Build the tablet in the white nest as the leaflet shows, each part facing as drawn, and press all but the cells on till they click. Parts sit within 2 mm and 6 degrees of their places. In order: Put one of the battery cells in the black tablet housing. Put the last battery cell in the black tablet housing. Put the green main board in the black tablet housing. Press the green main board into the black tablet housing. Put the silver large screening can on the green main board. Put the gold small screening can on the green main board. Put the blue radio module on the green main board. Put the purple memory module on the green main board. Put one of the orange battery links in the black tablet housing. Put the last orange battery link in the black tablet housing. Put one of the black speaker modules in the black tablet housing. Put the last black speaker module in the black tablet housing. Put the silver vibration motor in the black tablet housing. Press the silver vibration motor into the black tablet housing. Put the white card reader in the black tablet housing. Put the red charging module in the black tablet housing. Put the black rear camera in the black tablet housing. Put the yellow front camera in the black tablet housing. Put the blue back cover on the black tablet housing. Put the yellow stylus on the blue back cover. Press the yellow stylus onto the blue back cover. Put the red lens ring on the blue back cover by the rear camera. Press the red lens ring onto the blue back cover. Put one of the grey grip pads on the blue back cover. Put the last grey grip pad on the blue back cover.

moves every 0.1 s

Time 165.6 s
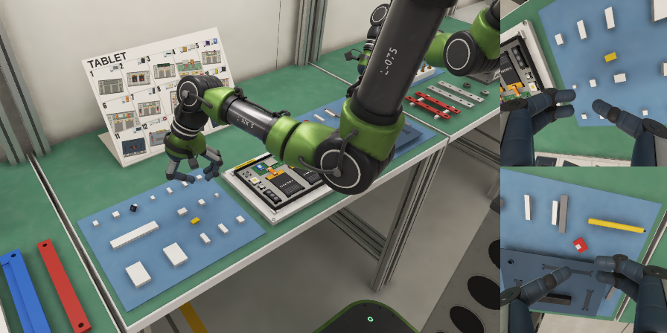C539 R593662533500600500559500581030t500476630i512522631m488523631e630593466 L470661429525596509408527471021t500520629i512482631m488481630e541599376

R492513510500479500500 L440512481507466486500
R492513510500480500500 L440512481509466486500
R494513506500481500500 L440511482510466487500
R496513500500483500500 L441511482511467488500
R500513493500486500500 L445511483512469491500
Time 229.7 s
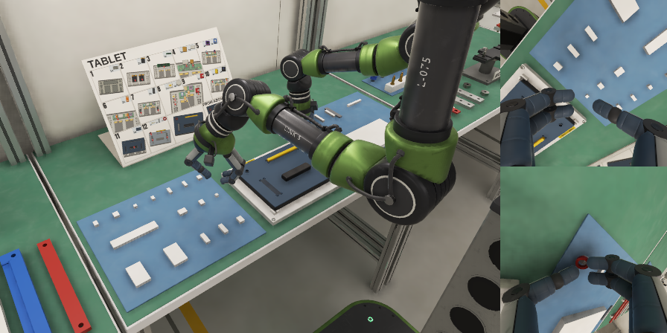C539 R550678518530582548512447584009t500486629i512513629m488512629e599585462 L483655424500600500402500518023t500520629i512480630m488480631e560598359

R503504501
Ri500499500m500499500
Rt500502499i500499500m500499500
Ri500499500m500499500
Rt500501500i500499500m500499500
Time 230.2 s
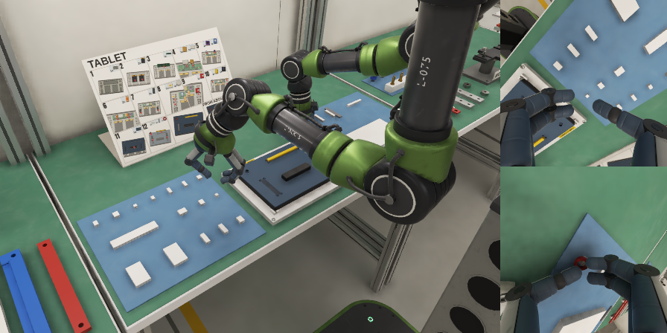C539 R550678519530582548512446583005t500489627i512511629m488511629e599585462 L483655424500600500402500518023t500520629i512480630m488480631e560598359

Ri500499500m500499500
Rm500499500
Ri500498500m500499500
Rt500500501m500499500
Rm500499500
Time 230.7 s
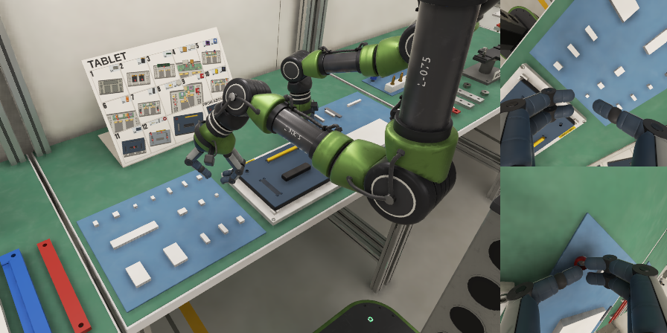C539 R550678519530582549512446583002t500491627i512510629m488510629e599585462 L483655424500600500402500518023t500520629i512480630m488480631e560598359

Rm500499500
Rt500501500i500499501m500498500
hold
R501499500500500500500
Ri500498500m500499500
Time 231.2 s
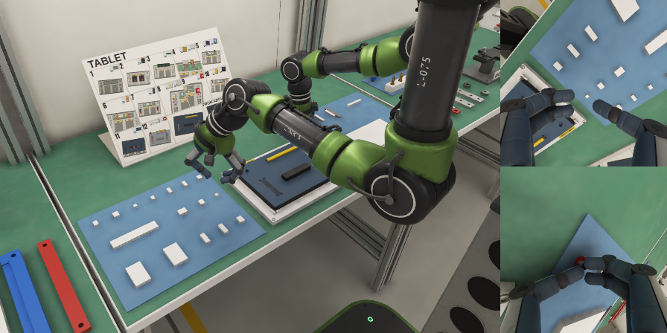C539 R550678519530582549512446583000t500492627i512509629m488508629e599585462 L483655424500600500402500518023t500520629i512480630m488480631e560598359

hold
R501500499t500501500m500499500
Rt500500501
Rt500497501i500502501m500503501
Rt500493502i500506502m500506501
